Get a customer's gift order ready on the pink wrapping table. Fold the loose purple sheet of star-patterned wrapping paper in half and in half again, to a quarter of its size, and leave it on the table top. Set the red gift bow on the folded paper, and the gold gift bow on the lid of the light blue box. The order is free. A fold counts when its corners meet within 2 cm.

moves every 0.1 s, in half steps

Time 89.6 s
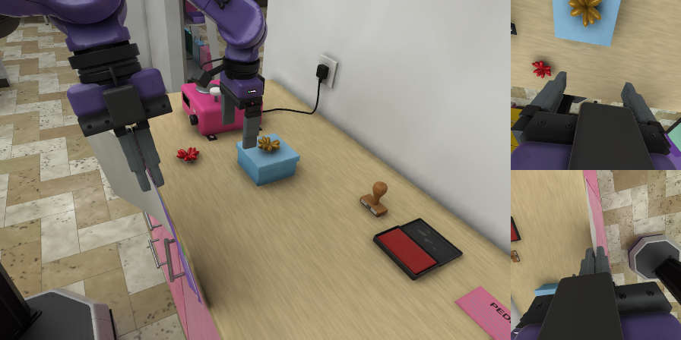C538 R473570327526594479412513454005e395500287 L497594400500600500548500412094e425495398

hold
hold
hold
hold
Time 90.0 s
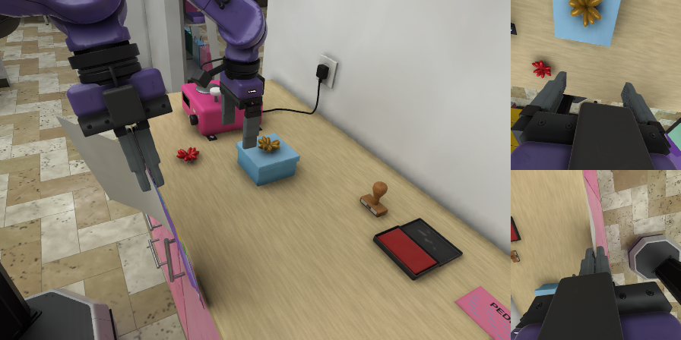C538 R473570327526594479412513454005e395500287 L497594400500600500548500412094e425495398

hold
hold
hold
hold
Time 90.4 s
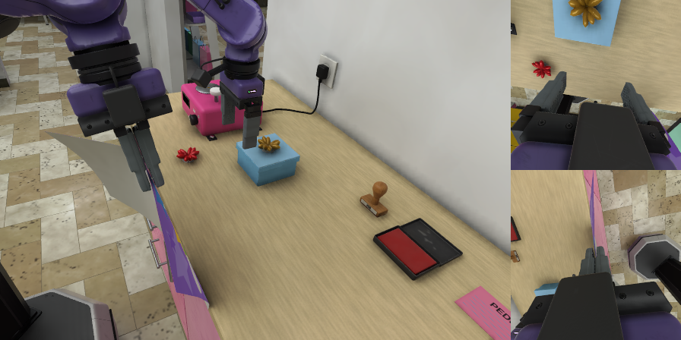C538 R473570327526594479412513454005e395500287 L497594400500600500548500412094e425495398

hold
hold
hold
hold
